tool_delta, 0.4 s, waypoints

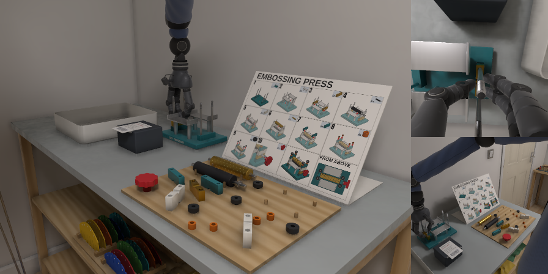R -94 315 1297, 0 100 -1, -66 0 75, 14, tips 0 -20 177, 15 17 178, -15 18 178. Base. Camera 389, 0 29 96, 100 0 0

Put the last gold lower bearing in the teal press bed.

R500500495500500500506t500498499i500504499m500503499 B500500500
